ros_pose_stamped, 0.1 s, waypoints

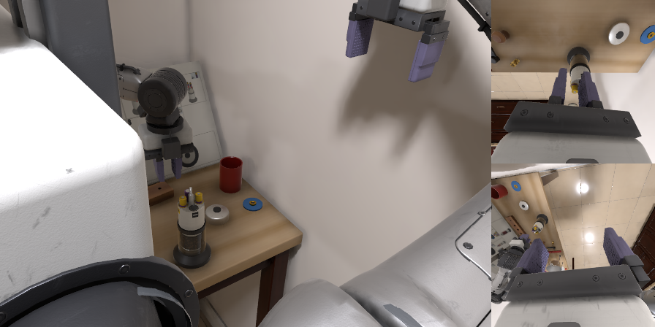R 527 39 508, 0 0 -100, 0 -100 0, 94. L 354 367 200, 0 0 -100, 97 -24 0, 23. Base. Camera 29 -279 692, 53 65 -55, 79 -61 5
right_pose: {position: {x: 0.5268, y: 0.0390, z: 0.5079}, orientation: {x: -1.000, y: 0.000, z: 0.000, w: 0.000}}
right_gripper: {position: 0.0940}
left_pose: {position: {x: 0.3542, y: 0.3666, z: 0.2000}, orientation: {x: -0.788, y: -0.616, z: 0.000, w: 0.001}}
left_gripper: {position: 0.0229}
base: {forward: 0.0000, left: 0.0000, turn_left: 0.000}

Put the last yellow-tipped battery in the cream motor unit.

right_pose: {position: {x: 0.5265, y: 0.0389, z: 0.5076}, orientation: {x: -1.000, y: 0.000, z: 0.000, w: 0.000}}
left_pose: {position: {x: 0.2961, y: 0.4509, z: 0.1515}, orientation: {x: -0.792, y: -0.610, z: 0.000, w: 0.001}}
left_gripper: {position: 0.0289}
base: {forward: -0.0005, left: -0.0001, turn_left: -0.001}
